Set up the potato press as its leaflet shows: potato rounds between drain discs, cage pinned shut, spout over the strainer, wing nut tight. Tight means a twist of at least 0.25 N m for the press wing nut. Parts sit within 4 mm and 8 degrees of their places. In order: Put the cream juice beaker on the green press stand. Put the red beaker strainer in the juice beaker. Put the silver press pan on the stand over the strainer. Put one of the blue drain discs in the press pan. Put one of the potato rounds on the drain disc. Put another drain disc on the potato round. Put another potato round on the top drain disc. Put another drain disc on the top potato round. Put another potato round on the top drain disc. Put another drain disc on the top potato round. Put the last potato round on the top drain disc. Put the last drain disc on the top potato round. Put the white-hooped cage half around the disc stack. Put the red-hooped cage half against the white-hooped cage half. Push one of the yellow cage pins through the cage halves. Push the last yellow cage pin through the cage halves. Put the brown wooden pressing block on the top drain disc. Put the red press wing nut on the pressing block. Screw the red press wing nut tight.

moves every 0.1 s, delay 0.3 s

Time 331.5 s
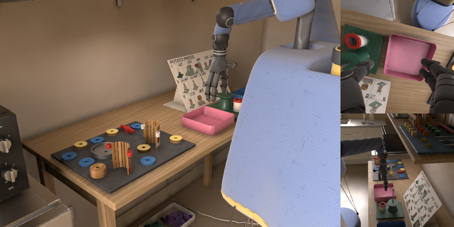C522 R550623626500600501449501414122t500427677i515571678m485572678e657511637

R457498469499482504500e464494502
R456497468499483504500e462494501
R454497467500483504500e460495499
R454497468500483504500e460496498
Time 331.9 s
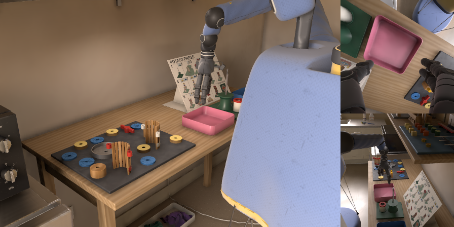C522 R533622614496600501472499404123t500427677i515571678m485572678e640505637

R454498470500482504500e459498498
R454497470500482504500e460498497
R454498469500483504500e459499496
R454498469500483504500e459500494
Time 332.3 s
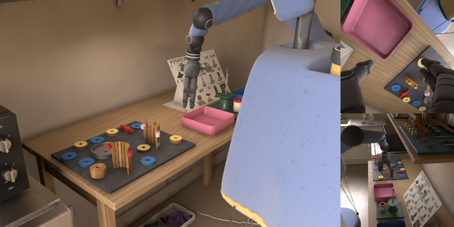C522 R514621601492600499496498400123t500427677i515571678m485572678e622501636

R454498469499483504500e460500493
R455497471499483504500e461501492
R456497470500483504500e461501491
R456499468500483504500e460503489
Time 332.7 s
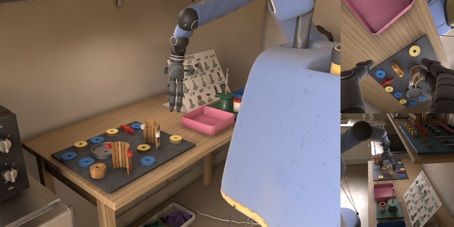C522 R495621588488599496521499402123t500427677i515571678m485572678e603499632

R455500467499485503500e459505488
R454500468499487503500e458506487
R456502469499488503500e459507487
R458503469499489503500e460508486
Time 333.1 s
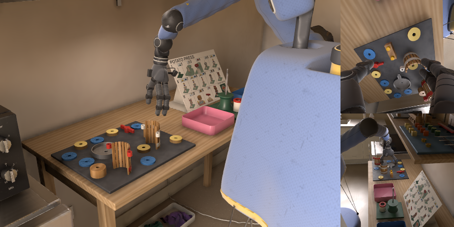C522 R477621575486599492544500410123t500427677i515571678m485572678e585498627

R456502468498489503500e460508484
R454501467498488502500
R454501468499488502500
R456503469499488503500
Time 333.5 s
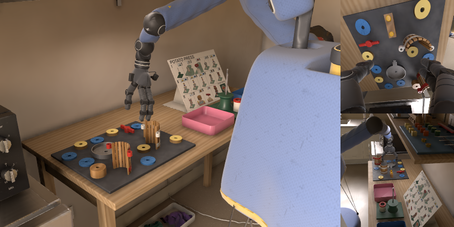C522 R458622563485598488559500419123t500427677i515571678m485572678e567500620

R460508474499490503500e465512481
R468517480499491502500
R480528488
R491537496
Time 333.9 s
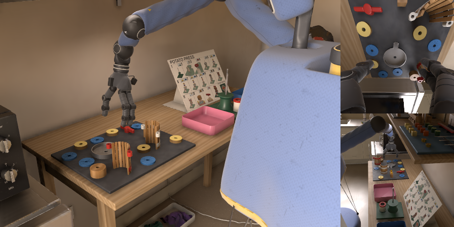C522 R440623550485598484572499431123t500427677i515571678m485572678e550503610

R498534500
R499524499
R500512498500500501500e496508502
hold
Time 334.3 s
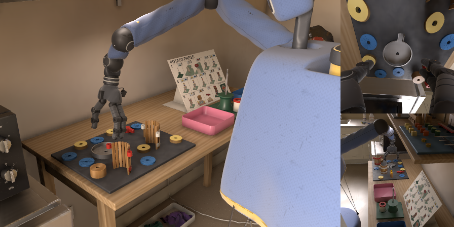C522 R432636546486597482576499435123t500427677i515571678m485572678e539510606

hold
hold
hold
R501504498
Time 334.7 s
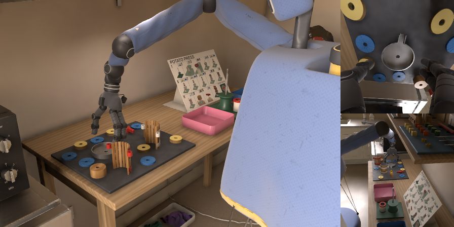C522 R432641545485597482576500435123t500427677i515571678m485572678e537514607

R501508498
R502513498
R502516498
R502519497
R501518497
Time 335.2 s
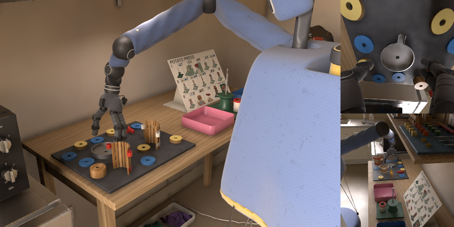C522 R432642545485597482576500435123t500427677i515571678m485572678e536515608

R500515498
R500511499
R500505499
hold
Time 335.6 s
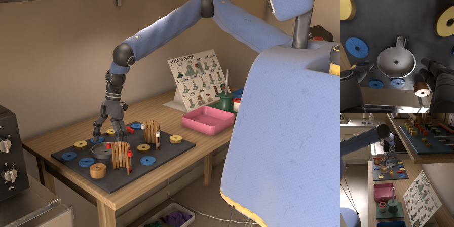C522 R433650545485597482576500435123t500427677i515571678m485572678e535520609

hold
Rt500507499i500495500m500495500
hold
Rm500494500
Rt500497500i500494500m500494500
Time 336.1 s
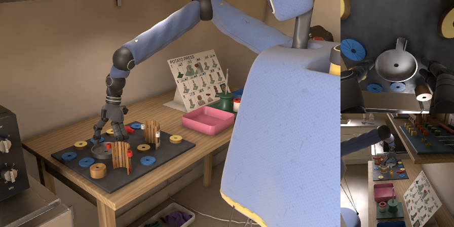C522 R433653545485597482576499435123t500427677i515571678m485572678e534522609

Ri500494500m500494500
Ri500494500m500494500
Ri500494500m500499500
Ri500493500
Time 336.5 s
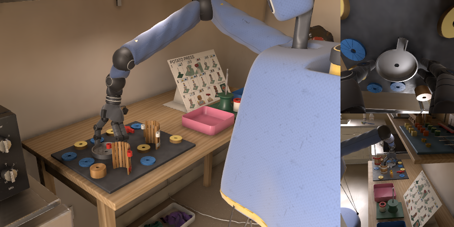C522 R433653545485597481576499435112t500432676i515568678m485565678e534522609

Ri500493501
Ri500493501
Ri500493501
hold
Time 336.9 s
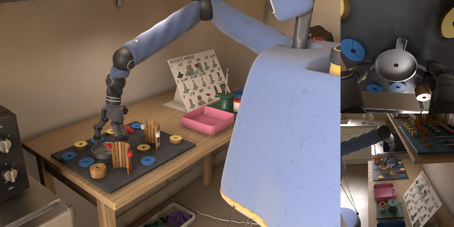C522 R433653545485597481576499435112t500429677i515563677m485562678e534522609

hold
Ri500495500
hold
Ri500499500
Rt500509500i500496500m500495500
Rt500517501i500491501m500490501
Rt500524500i500485500m500484500
Rt500523500i500482500m500483500
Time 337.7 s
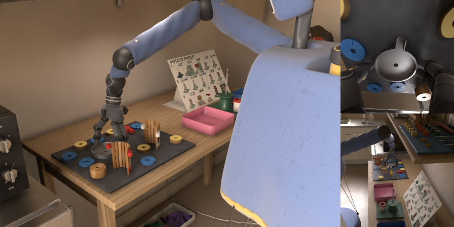C522 R433653545485597481576499435110t500429677i515558678m485563678e534522609

Rt500523499i500480499m500481499
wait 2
Rm500481500
hold
R499498499
R499495499e501496498
R500489498
R501484498
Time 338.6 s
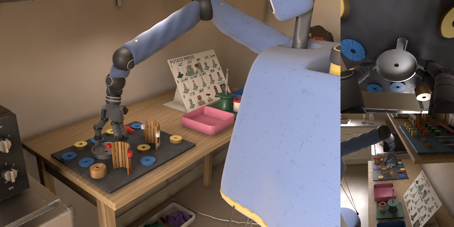C522 R433653545485597481576499435103t500435677i515558678m485561678e534522609

R501480499
R500476499
R499471498
R499465498
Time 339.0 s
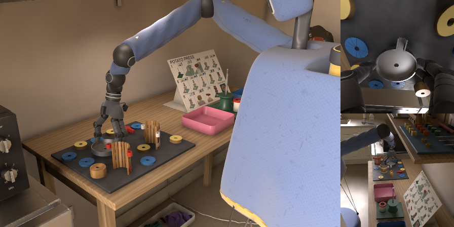C522 R433648545485597482576500435103t500434677i515557678m485561678e535519608

R500466498e508481495
R499469499
R499475499
R499479500
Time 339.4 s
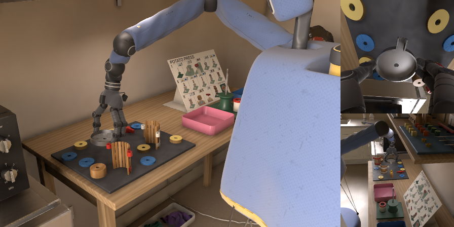C522 R433636545484597482576500435102t500434677i515557678m485561678e538513608

R500483500
R501488499
R501493498
hold
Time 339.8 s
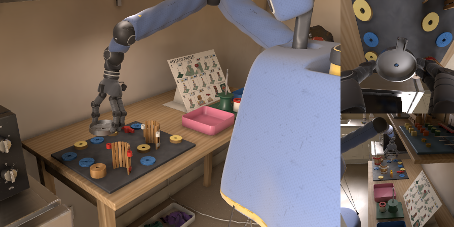C522 R433627545484597482576500435102t500434677i515557678m485561678e541507606

R500498499
hold
hold
hold
R505498500500501500500
